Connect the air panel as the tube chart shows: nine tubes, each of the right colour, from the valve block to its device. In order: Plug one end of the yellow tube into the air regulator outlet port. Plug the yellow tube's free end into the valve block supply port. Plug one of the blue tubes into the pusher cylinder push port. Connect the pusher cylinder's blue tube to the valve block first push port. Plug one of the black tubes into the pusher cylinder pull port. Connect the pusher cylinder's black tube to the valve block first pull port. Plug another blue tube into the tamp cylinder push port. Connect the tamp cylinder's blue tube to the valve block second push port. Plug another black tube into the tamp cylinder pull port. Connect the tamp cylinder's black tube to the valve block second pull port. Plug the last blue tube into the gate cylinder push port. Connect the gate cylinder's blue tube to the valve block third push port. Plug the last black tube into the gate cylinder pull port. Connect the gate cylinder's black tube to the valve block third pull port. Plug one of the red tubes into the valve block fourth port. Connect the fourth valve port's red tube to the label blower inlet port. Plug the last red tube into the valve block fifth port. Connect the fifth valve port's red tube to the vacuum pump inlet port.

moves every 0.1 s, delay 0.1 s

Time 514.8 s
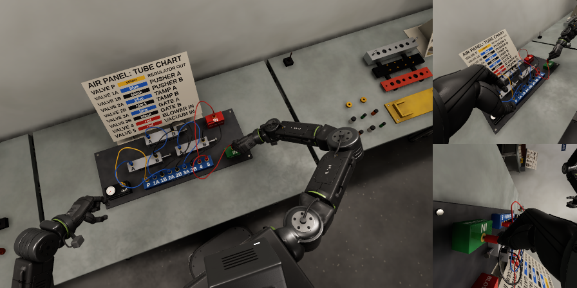C570 R516787353440571538442494418000t506541603i515537603m505538553r491536547l482535543e598707323 L415713276542591500498500400013t513479604i513442605m505464563r492466555l482467551e392697183

Ri503488492
R501503498t510515493i501495496
hold
hold
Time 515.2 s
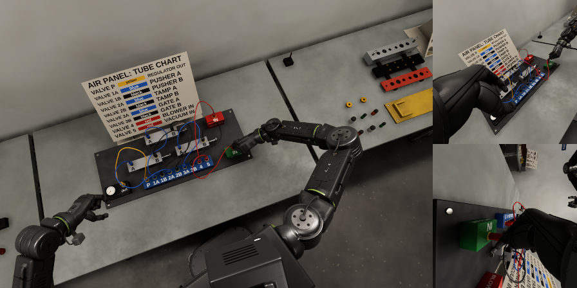C570 R517789354440571537442494419000t505548600i518524596m505540552r491536547l482535543e597708324 L415713277542591499498500400013t513479604i513442605m505464563r492466555l482467551e392697183

hold
Rt509515493
hold
hold
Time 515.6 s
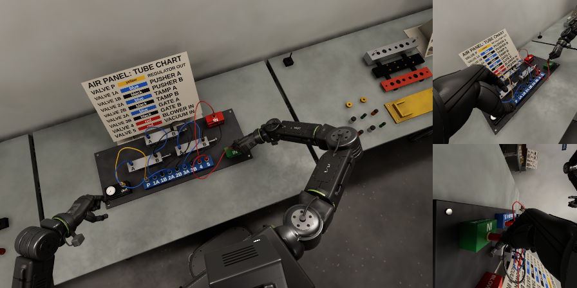C570 R517789354441571537442494419000t506548600i518523596m505540553r491536547l482535543e597708324 L415713277542591499498500400013t513479604i513442605m505464563r492466555l482467551e392697183

hold
hold
Rt509517493i501495497
hold
Ri501494496
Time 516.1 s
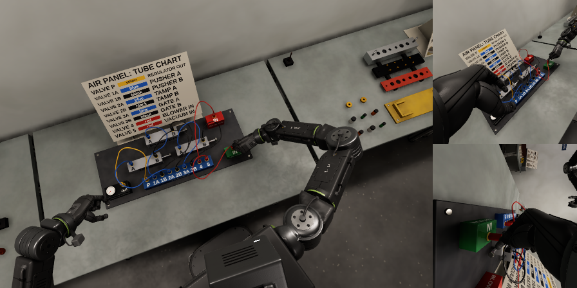C570 R517789354441571537442494419000t506547601i517524597m505540553r491536547l482535543e597708323 L415713276542591499498500400013t513479604i513442605m505464563r492466555l482467551e392697183

Rt510518491i502492494m500498500
hold
hold
hold
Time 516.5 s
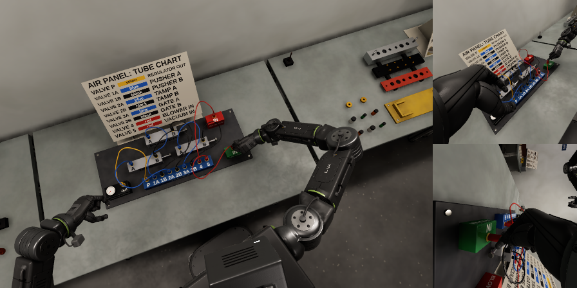C570 R517789354441571537442494419000t505547601i518524597m505541553r491536547l482535543e597708324 L415713276542591499498500400013t513479604i513442605m505464563r492466555l482467551e392697183

hold
hold
hold
hold
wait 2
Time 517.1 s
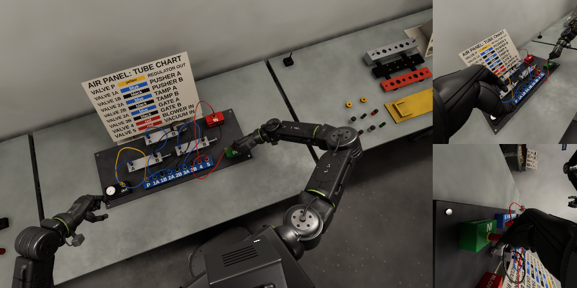C570 R517789354441571537442494419000t505547601i518523596m505540553r491536547l482535543e597708324 L415713276542591499498500400013t513479604i513442605m505464563r492466555l482467551e392697183

hold
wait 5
Ri501495496
hold
hold
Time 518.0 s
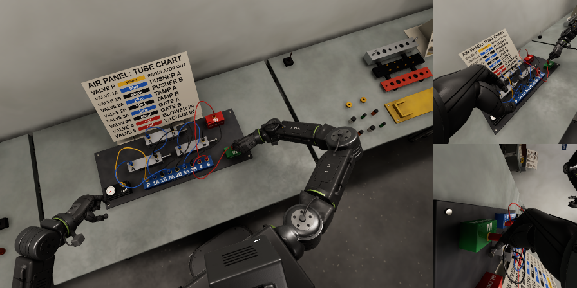C570 R517789354441571537442494419000t506548601i518522595m505540553r491536547l482535543e597708324 L415713276542591499498500400013t513479604i513442605m505464563r492466555l482467551e392697183

hold
hold
hold
hold
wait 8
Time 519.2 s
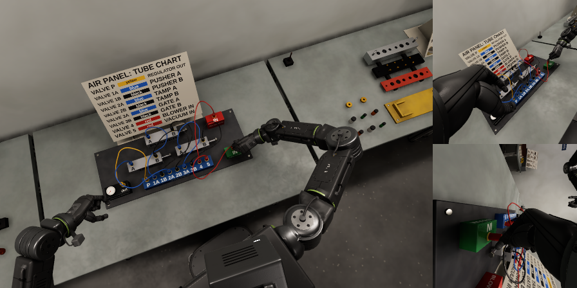C570 R517789354441571537442494419000t506548600i518522595m505540553r491536547l482535543e597708324 L415713276542591499498500400013t513479604i513442605m505464563r492466555l482467551e392697183

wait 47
Ri501496497
hold
hold
hold
hold
hold
hold
hold
hold
hold
hold
hold
hold
hold
hold
hold
hold
hold
hold
hold
hold
hold
hold
hold
hold
hold
hold
hold
hold
hold
hold
hold
hold
hold
hold
R501500498
R503496497
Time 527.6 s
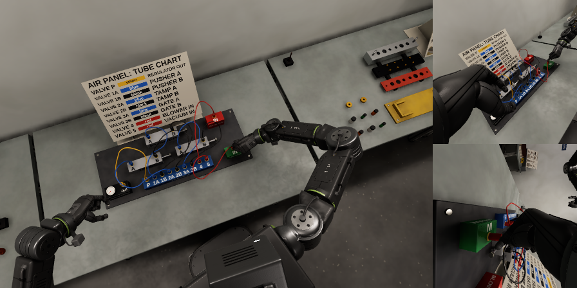C570 R517789354441571537442494419000t506548600i518522595m505540553r491536547l482535543e597708324 L415713276542591499498500400013t513479604i513442605m505464563r492466555l482467551e392697183

R505491492
R507489488t509516492i501496497m501499500
R506490488t508508497i499504503m501499501r500499501l500500501
Rt505489502i496521509m500498504r500499502l500499503
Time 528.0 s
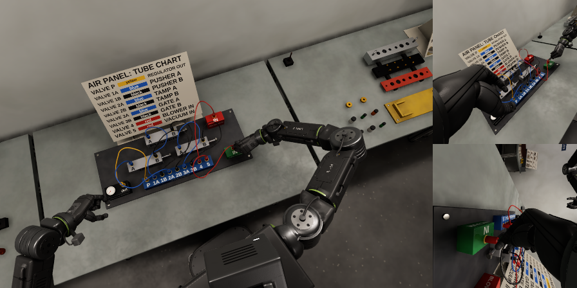C570 R519786352441572537442495419000t507548601i518522596m505541554r491536547l482535543e601706321 L415713277542591499498500400013t513479604i513442605m505464563r492466555l482467551e392697182

Rt503478503i495530509m500495506r500498507l501498506
Rt504479503m500497507l500499504
Rt503480503i496525506
Rt505485503m500500502r500499502l500500501
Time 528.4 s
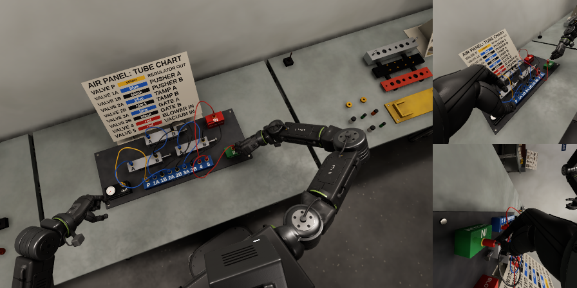C570 R519786351441572537442494419002t510529603i513550604m505537560r492534554l482533548e601705321 L415713277542591499498500400013t513479604i513442605m505464563r492466555l482467551e392697182

Rt503493501i499507501m500500502r500500502l500500501
hold
Rr500500501l500500501
hold
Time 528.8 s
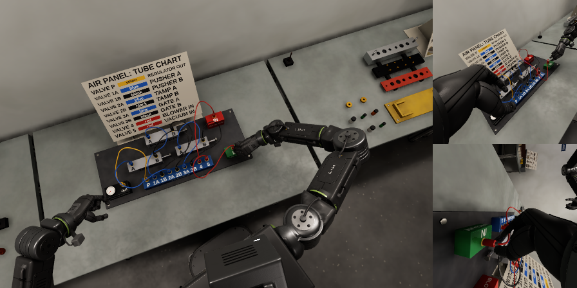C570 R519786351441572537442494419012t513522604i513556605m505537562r492534556l481533549e601705321 L415713277542591499498500400013t513479604i513442605m505464563r492466555l482467551e392697182

Rm500499500l501500501
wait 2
R499505500
R498511501
R495515502
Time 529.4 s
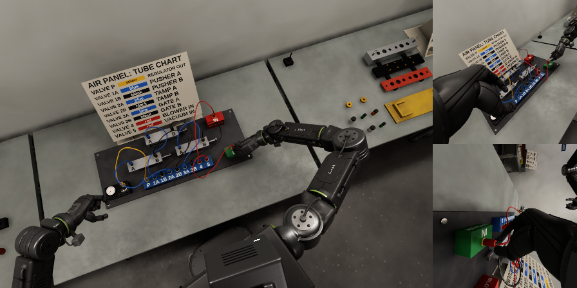C570 R519787351441572537442494418012t513522604i513556605m505536562r492534556l482533550e601705321 L415713277542591499498500400013t513479604i513442605m505464563r492466555l482467551e392697182

R494514504
R492511504
R493507504
R495503502
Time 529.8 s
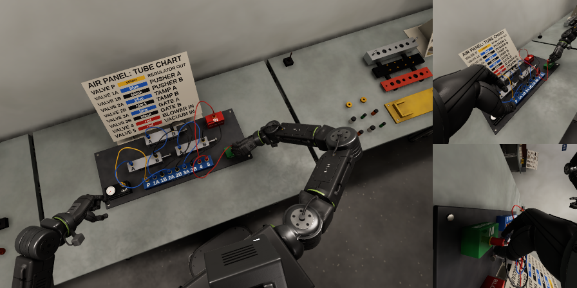C570 R517791353441572537442494418012t513522604i513556605m505536562r492534556l482533550e597709323 L415713277542591499498500400013t513479604i513442605m505464563r492466555l482467551e392697182

hold
hold
Rt500503500i500498500
Rt500505500i500496500
Rt500505500i500496500
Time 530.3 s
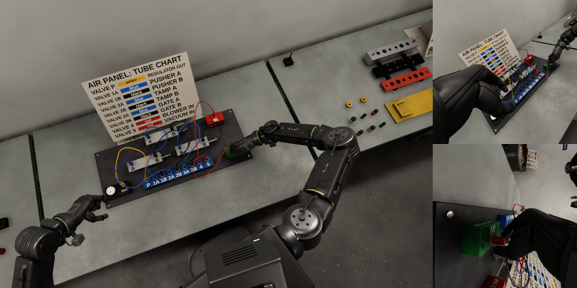C570 R516792353441572537442494419009t513524604i513555605m505536562r492534556l482533550e596709324 L415713277542591499498500400013t513479604i513442605m505464563r492466555l482467551e392697182

Rt500505500i501495500
Rt500505500i501495500
Rt500499500i501495500
Rt500505498i500496498
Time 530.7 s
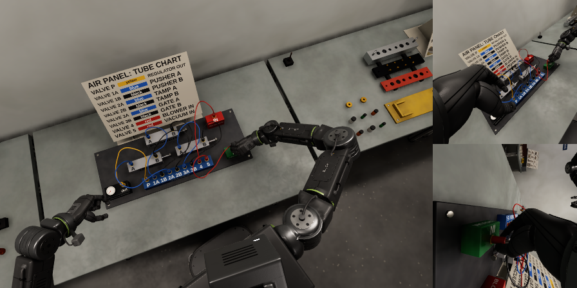C570 R516792353441572537442494419004t513527605i513551606m505536562r492534556l482533550e596709324 L415713277542591499498500400013t513479604i513442605m505464563r492466555l482467551e392697182

Rt502515495i502487495m500500498r500500498l500500499
Rt503525490i504480490m500500497l500500498
Rt503526489i504478490r500500497
Rm500500497l501500498
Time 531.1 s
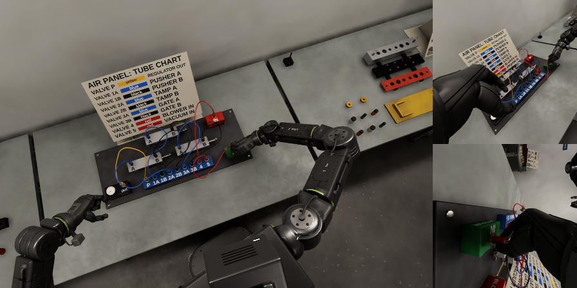C570 R516792353441572537442494419002t513528604i513549605m505536560r492534554l482533548e596709324 L415713277542591499498500400013t513479604i513442605m505464563r492466555l482467551e392697182

R501500499i504478490m500500497r500500498l501500498
R501501499r500500498
R500502499m500500497r500500498l500500498
R500503499
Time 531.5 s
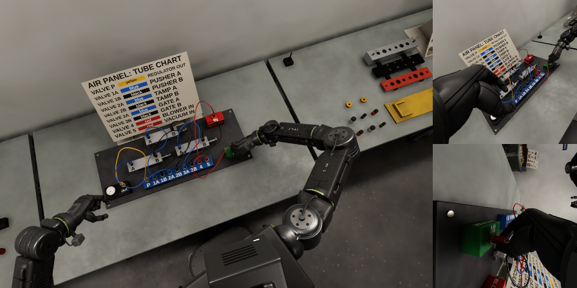C570 R516792353441572537442494419002t512529604i514550605m505536557r492533551l483533546e596710324 L415713276542591499498500400013t513479604i513442605m505464563r492466555l482467551e392697182

R500504499t504523490i504477489m500500497r500500498l500500498
R501504499
hold
Rt506523490m500501499r500501498l500501499
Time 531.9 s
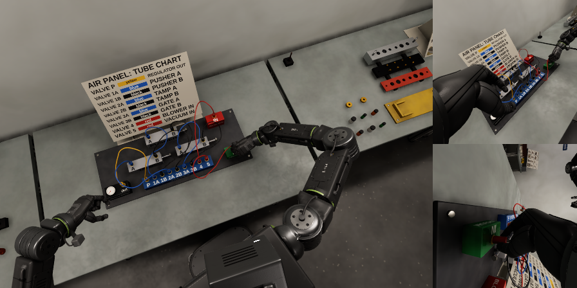C570 R516792353441571537442494418001t511529604i513550605m506537554r492533550l482533544e596710324 L415713276542591499498500400013t513479604i513442605m505464563r492466555l482467551e392697182

hold
hold
Rt508533482i507468481r500501499l500501499
Rt509537477i509465476
R500504499t509538476i509463475
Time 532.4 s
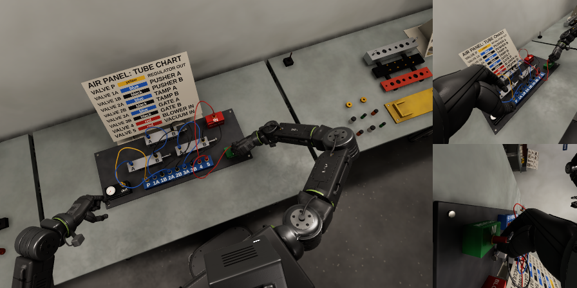C570 R516792353441571537442494418002t511529604i513550605m506537553r492534548l482534543e596710324 L415713276542591499498500400013t513479604i513442605m505464563r492466555l482467551e392697183

R500505499r499501499
R501506499
R501506499
hold
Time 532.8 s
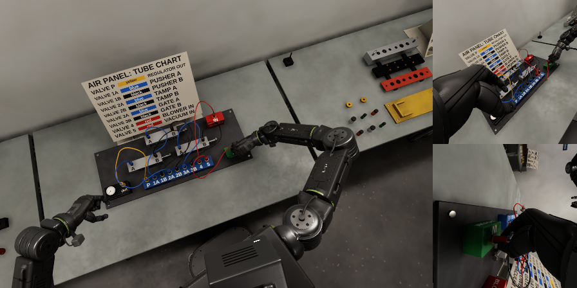C570 R516793353441571537442494419000t510531603i513550605m506537553r491536547l482535543e595710324 L415713276542591499498500400013t513479604i513442605m505464563r492466555l482467551e392697183

hold
Rt511536477i509462474r500501500
hold
hold
R500503498t512532482i508466479
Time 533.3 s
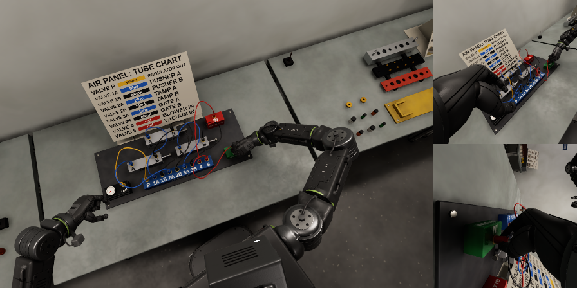C570 R516793353440571537442494419000t509531603i513550605m506537553r491536547l482535543e595710324 L415713276542591499498500400013t513479604i513442605m505464563r492466555l482467551e392697183

R500501498t511529484i507469482
R500500498t511528486i506471484
R501500499t511527487i506473486
R501500499t510526488i506474487
Rt509525489i505475488
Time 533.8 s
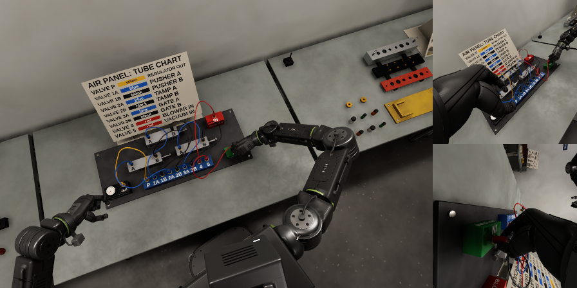C570 R516793353441571537442495419001t511530604i513550605m506537553r491536547l482535543e596710324 L415713277542591499498500400013t513479604i513442605m505464563r492466555l482467551e392697182

hold
Rt508525489i505476488
hold
Ri505477489
R500500498t509524489
R500499498
R500498498
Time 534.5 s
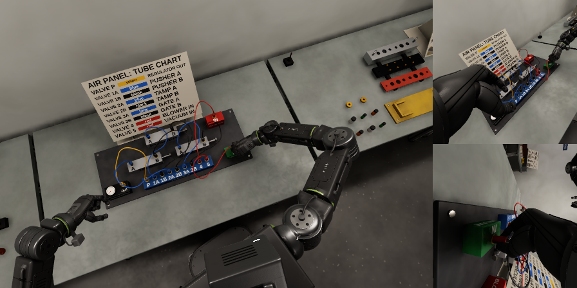C570 R516792353441571537442495419002t512529604i513550605m506537553r491536547l482535543e596710324 L415713277542591499498500400013t513479604i513442605m505464563r492466555l482467551e392697182

hold
hold
hold
Rt503513496i502488496
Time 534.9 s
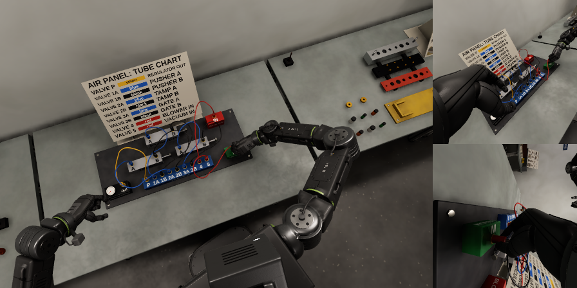C570 R516792354441572537442495419002t514529604i513549605m506537553r491536547l482535543e596710324 L415713277542591499498500400013t513479604i513442605m505464563r492466555l482467551e392697182

Rt499500500i500500501
Rt500499500i500501500
Rt501499500i500502500
Rt501499499i500502499
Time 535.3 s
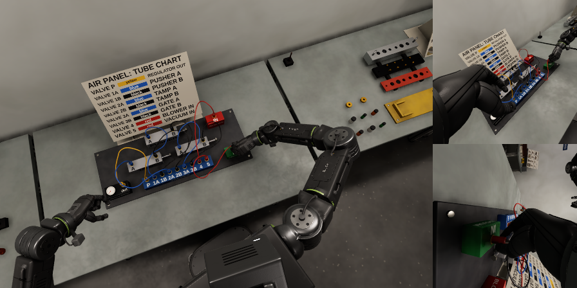C570 R516792353441572537442495419005t512526605i513551606m506537553r491536547l482535543e596710324 L415713277542591499498500400013t513479604i513442605m505464563r492466555l482467551e392697182

Rt501498499i500503499
Rt500495500i499505500m500500502r500498502l500499503
Rt500494500m500499506r500499502
Rt500496501i500504501m500500505r500498505l500498505
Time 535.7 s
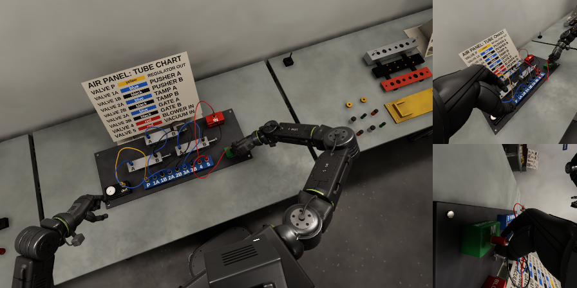C570 R516792353441572537442494419012t513522604i513556605m506537555r491535549l482534545e596710324 L415713277542591499498500400013t513479604i513442605m505464563r492466555l482467551e392697182

Rt500499500i500502500m500500503r500500504l500500503
R503499498m500500502r500499503
R507497496r500500502l501500501
R512493492m500500502r500500502l500500501
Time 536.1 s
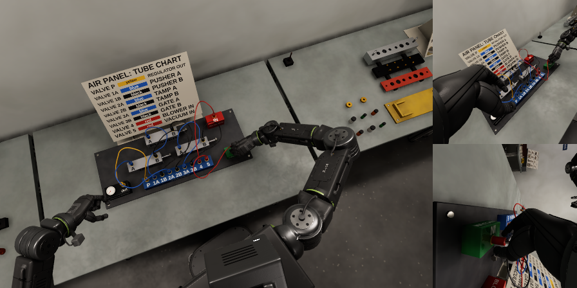C570 R517792353441572537442495419014t513521604i513558605m506537559r491534553l481534548e597709324 L415713277542591499498500400013t513479604i513442605m505464563r492466555l482467551e392697182

R516486489m500500502r500500502
R518478489l500500501
R517469490499500499500m500500502r500500501
R515459494498501496500r500500501
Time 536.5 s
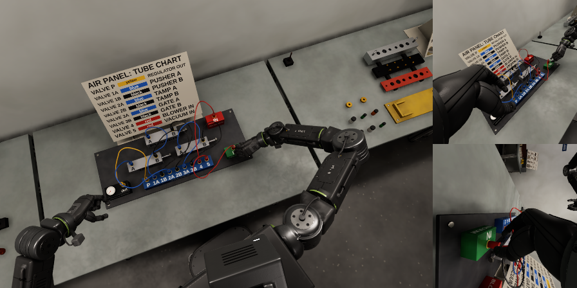C570 R522786350441572537442495419014t513521604i513558605m506536561r491534554l481534549e603705320 L415713277542591499498500400013t513479604i513442605m505464563r492466555l482467551e392697182

R514450497496502492500l501500501
R513443501494503488500
R513440506492504485500
R512441510492504485500l500499501
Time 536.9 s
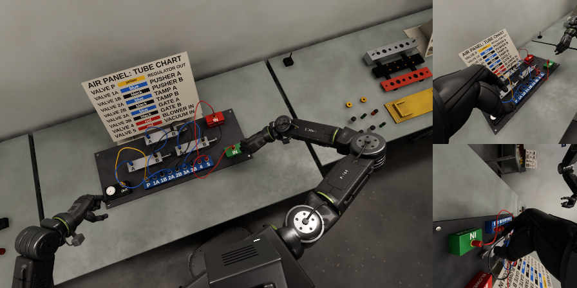C570 R526771349449578535440496420014t513521604i513558605m506537562r491534555l482534550e609699315 L415713277542591499498500400013t513479604i513442605m505464563r492466555l482467551e392697182

R511446512492504485500
R510453511493503488500
R508459510494503490500
R506469507496502493500
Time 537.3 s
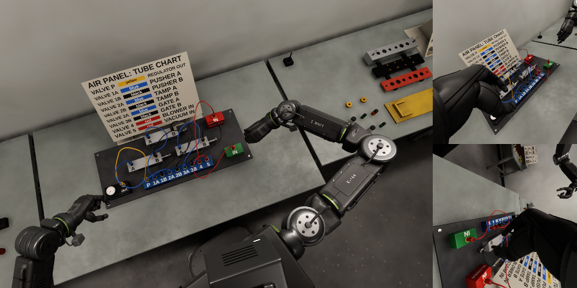C570 R530754352463588530436499423014t513521604i513558605m506537562r491534555l482533550e612696312 L415713277542591499498500400013t513479604i513442605m505464563r492466555l482467551e392697183

R504482504
hold
hold
hold
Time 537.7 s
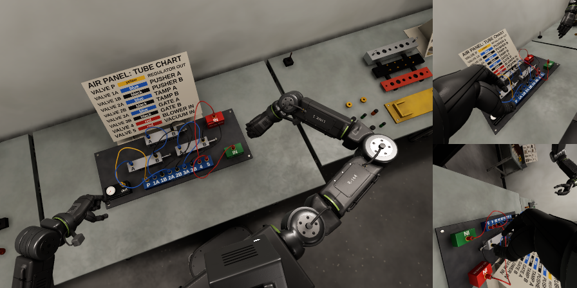C570 R532748354468591528435500424014t513521604i513558605m506537562r491534555l482533550e612695312 L415713277542591499498500400013t513479604i513442605m505464563r492466555l482467551e392697182

hold
hold
hold
hold
